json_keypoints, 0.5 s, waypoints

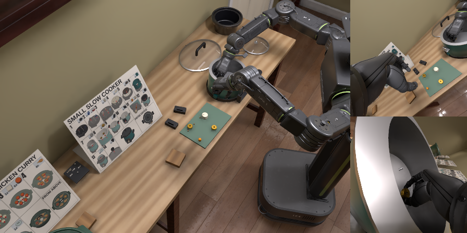R 585 -136 67, 27 -4 -96, 18 98 1, 10, tips 5 22 105, 19 53 106, 6 36 59, -8 34 54, -18 32 49. L 563 199 320, -1 -1 -100, -87 49 0, 20, tips 13 -17 104, 13 -62 105, 6 -37 62, -9 -34 55, -19 -34 49. Base. Camera 569 1144 1399, 12 -59 -80, -98 -19 0
{"right": {"points": [553.2, -130.6, 182.7, 582.4, -150.8, 67.1, 588.0, -121.2, 67.2], "thumb": [5.4, 21.8, 104.7], "index": [19.0, 52.7, 105.7], "middle": [5.9, 36.4, 59.2], "ring": [-8.2, 33.5, 54.4], "little": [-17.8, 32.4, 48.8]}, "left": {"points": [563.8, 199.4, 439.6, 545.8, 208.5, 319.7, 580.3, 188.9, 319.6], "thumb": [12.9, -16.9, 104.0], "index": [13.0, -61.7, 105.3], "middle": [5.6, -36.7, 62.0], "ring": [-8.6, -34.0, 55.4], "little": [-18.6, -33.6, 49.3]}, "base": [0.0, 0.0, 0.000]}

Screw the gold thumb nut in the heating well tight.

{"right": {"points": [552.9, -130.7, 183.0, 581.7, -153.9, 67.4, 588.4, -118.2, 67.6], "thumb": [12.6, 17.1, 104.6], "index": [12.8, 58.0, 105.4], "middle": [5.9, 36.4, 58.9], "ring": [-8.2, 33.5, 54.1], "little": [-17.2, 32.5, 47.9]}, "left": {"points": [563.6, 199.6, 439.7, 545.7, 208.6, 319.8, 580.1, 189.0, 319.7], "thumb": [13.5, -16.3, 104.0], "index": [13.8, -61.3, 105.3], "middle": [5.7, -36.7, 62.1], "little": [-18.5, -33.6, 49.4]}, "base": [0.1, 0.0, 0.000]}
